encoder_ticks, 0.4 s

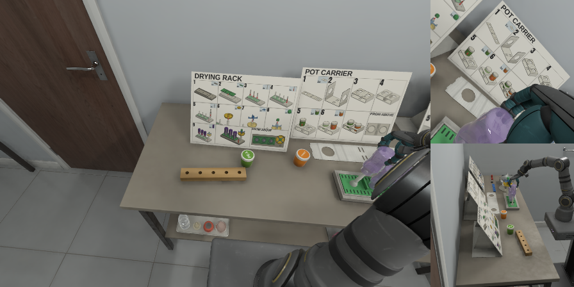R joints 36 13 -17 99 41 48 -68, 410 -306 209, 0 0 -100, 99 -12 0, 41, tips 13 11 104, 18 65 105, 4 64 106. Torso joints 531. Base. Head 5 50. Camera 16 165 679, 64 6 -77, 9 -100 0
2459,2196,1851,3175,2514,2593,1277,41,13,11,104,18,65,105,4,64,106,531,0,0,2048,2105,2617

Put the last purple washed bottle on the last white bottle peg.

2472,2223,1864,3214,2561,2546,1215,26,15,26,102,18,56,104,4,58,104,531,0,0,2048,2105,2618
